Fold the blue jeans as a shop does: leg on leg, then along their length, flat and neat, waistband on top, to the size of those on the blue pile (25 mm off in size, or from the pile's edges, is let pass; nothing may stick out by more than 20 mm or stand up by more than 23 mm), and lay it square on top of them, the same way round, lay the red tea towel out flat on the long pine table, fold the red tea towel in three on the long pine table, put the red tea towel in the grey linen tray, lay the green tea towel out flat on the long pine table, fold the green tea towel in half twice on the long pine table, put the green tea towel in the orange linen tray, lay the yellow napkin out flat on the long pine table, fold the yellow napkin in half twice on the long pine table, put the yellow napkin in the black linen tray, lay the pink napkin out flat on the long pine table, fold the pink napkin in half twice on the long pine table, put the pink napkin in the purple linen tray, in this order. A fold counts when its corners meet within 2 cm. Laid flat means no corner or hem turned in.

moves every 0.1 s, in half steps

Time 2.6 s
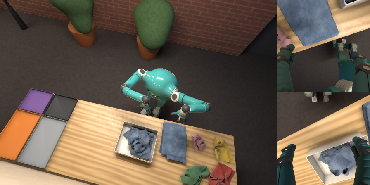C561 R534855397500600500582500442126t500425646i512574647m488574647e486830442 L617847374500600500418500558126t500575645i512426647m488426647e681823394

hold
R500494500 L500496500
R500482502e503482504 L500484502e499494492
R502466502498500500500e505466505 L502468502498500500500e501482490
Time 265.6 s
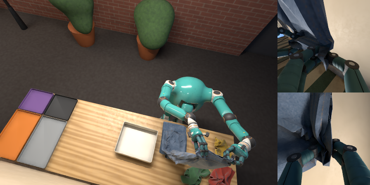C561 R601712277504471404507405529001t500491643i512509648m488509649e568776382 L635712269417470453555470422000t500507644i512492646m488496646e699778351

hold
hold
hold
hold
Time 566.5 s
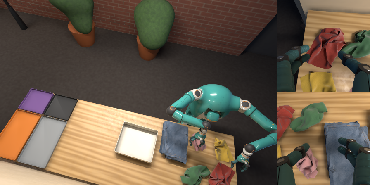C561 R652852314488587451403500523066t500458646i512541647m488541647e593809377 L739859265486580441403499523065t500542646i512459647m488460647e815807330

L512502481
hold
hold
hold
hold
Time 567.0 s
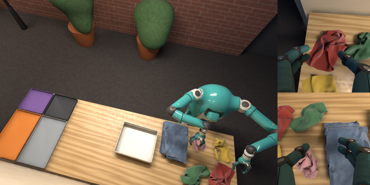C561 R652852314488587451403500523066t500458646i512541647m488541647e593809377 L740859263486579440403500523065t500542646i512459647m488460647e815807330

hold
L498500500
hold
L498498500
hold
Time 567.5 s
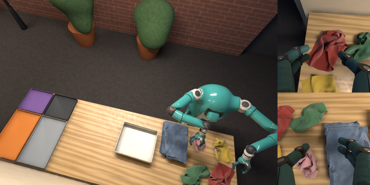C561 R652852314488587451403500523066t500458646i512541647m488541647e593809377 L740859263486579440403500523065t500542646i512459647m488460647e815807330

hold
hold
L506502499502504500500t500492500i500508500m500508500
L510506498503510497500t500497500i500502500m500502500
L516510496507516494500t500488498i500509499m500509499
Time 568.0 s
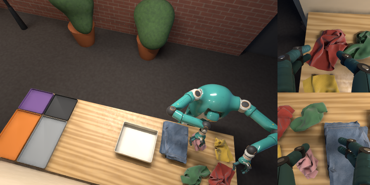C561 R652852314488587451403500523066t500458646i512541647m488541647e593809377 L741859262484580442404500526057t500537646i512463647m488463647e816807331

L519516495508520492500t500495500i500505500m500505500
L523522494512526491500t500495500i500505500m500505500
L527526493514530490500t500497500i500503500m500503500e510498508
L527526493514532490500t500487497i500510498m500510498
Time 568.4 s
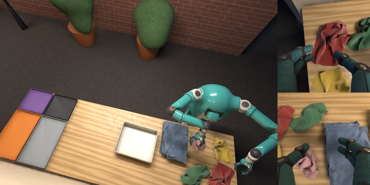C561 R652852314488587451403500523066t500458646i512541647m488541647e593809377 L746864262480585452410503544046t500531645i512468647m488469647e818807332

L527524493514534488500t500496500i500503500m500503500
L525528494514534488500t500503501i500500501m500500501
L523526494514532488500i500497501
L522530497514532488500m500498500
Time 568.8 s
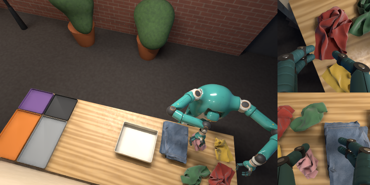C561 R652852314488587451403500523066t500458646i512541647m488541647e593809377 L751870261477591467424505565041t500529645i512471647m488471647e818809332

L522532499514534488500
L520532497514534490500
L519532495514532490500
L518534498514532488500
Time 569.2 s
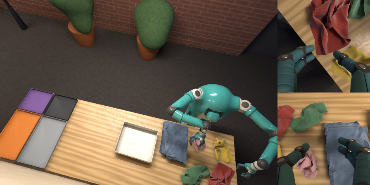C561 R652852314488587451403500523066t500458646i512541647m488541647e593809377 L756877260478596482443502582043t500531646i512471647m488471646e815813329

L516536500511532487500
L515538501509534487500
L515538501505534486500
L513538501502534485500
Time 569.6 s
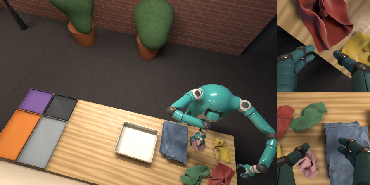C561 R652852314488587451403500523066t500458646i512541647m488541647e593809377 L759885261484599494465500594043t500531646i512471647m488471646e810817326

L508540500501534485500
L508542500503534487500
L510544500503534487500
L509540502501530487500
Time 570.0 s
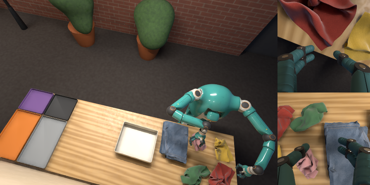C561 R652852314488587451403500523066t500458646i512541647m488541647e593809377 L761894261493600499491500600043t500531646i512471647m488471646e805821323

L507532502502524489500
L504522501502518491500
L502514501501512496500
L502508500500506498500
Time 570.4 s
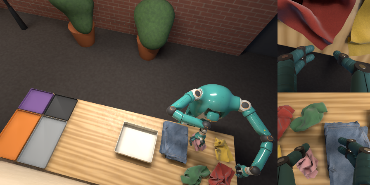C561 R652852314488587451403500523066t500458646i512541647m488541647e593809377 L762899261499600501505499600043t500531646i512471647m488471646e802824322

L502502500
hold
hold
L500508498
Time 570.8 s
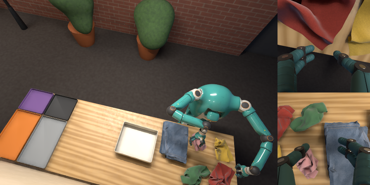C561 R652852314488587451403500523066t500458646i512541647m488541647e593809377 L763900261500600500506500600043t500531646i512471647m488471646e802824322

L499518496500498500500
L497532497500494500500
L499540494500494500500
L499542494500494500500
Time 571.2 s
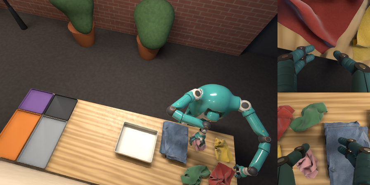C561 R652852314488587451403500523066t500458646i512541647m488541647e593809377 L762907260500600501502499600043t500531646i512471647m488471646e800828322

L501538494500494500500
L501530496500494500500
L501520498
hold
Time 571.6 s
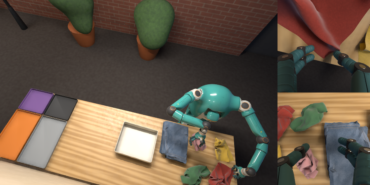C561 R652852314488587451403500523066t500458646i512541647m488541647e593809377 L763913259500600501499499600043t500531646i512471647m488471646e798831321

hold
hold
L500502500
L500504500
L500506500
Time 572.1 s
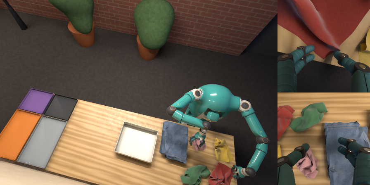C561 R652852314488587451403500523066t500458646i512541647m488541647e593809377 L762913259500600501499499600043t500531646i512471647m488471646e797832321

L500506500
hold
L500504500
L500506500
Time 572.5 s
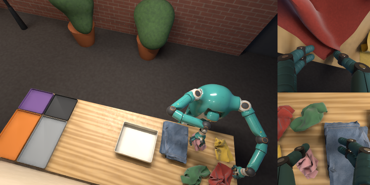C561 R652852314488587451403500523066t500458646i512541647m488541647e593809377 L762914259500600501499499600043t500531646i512471647m488471646e797832321

L500506500
hold
hold
Lt500495500i500504500m500504500
Li500505500m500505500
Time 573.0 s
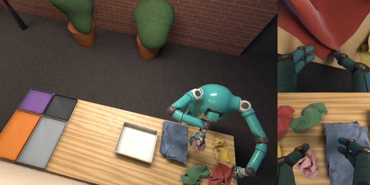C561 R652852314488587451403500523066t500458646i512541647m488541647e593809377 L762915259500600501499499600040t500529646i512472647m488472646e797833321

Lt500495500i500505500
Lt500495500i500505500m500505500
Lt500495500i500505500m500505500
Lt500495500i500505500
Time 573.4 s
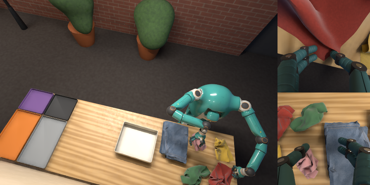C561 R652852314488587451403500523066t500458646i512541647m488541647e593809377 L762915259500600501499499600028t500523646i512478647m488478646e797833321

Lt500495500i500505500m500505500
Lt500495500i500505500m500505500
Lt500495500i500505500
Lt500495500i500505500m500505500
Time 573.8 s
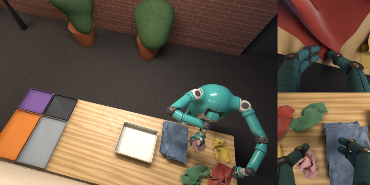C561 R652852314488587451403500523066t500458646i512541647m488541647e593809377 L762915259500600501499499600017t500517646i512484647m488483646e797833321

Lt500495500i500505500m500505500
Lt500495500i500505500m500505500
Lt500495500i500505500m500505500
Lt500495500i500505500m500505500
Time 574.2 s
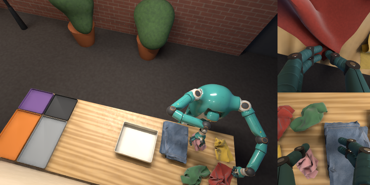C561 R652852314488587451403500523066t500458646i512541647m488541647e593809377 L762915259500600501499499600005t500511646i512489647m488489647e797833321

Lt500495500i500505500m500505500
L500502500t500495500i500505500m500505500
L500504500i500505500m500505500
L500506500t500496498i500503499m500503499
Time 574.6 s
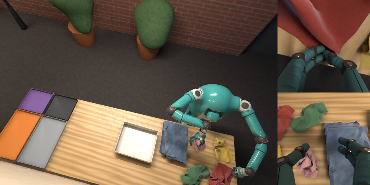C561 R652852314488587451403500523066t500458646i512541647m488541647e593809377 L762915259500600500499500600000t500506646i512495647m488494647e797833321

L500506500t500488494i500510496m500509496
L500506502t500479488i500516492m500516492
Lt500477486i500519490m500518491
Li500516491
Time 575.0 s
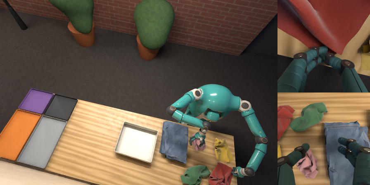C561 R652852314488587451403500523066t500458646i512541647m488541647e593809377 L762916259500600501499499600000t500498642i512501644m488499644e797833321

L500502500
Lm500515492
L500502500
hold
hold
hold
L500504500
hold
hold
hold
hold
L500504500
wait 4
L500492502
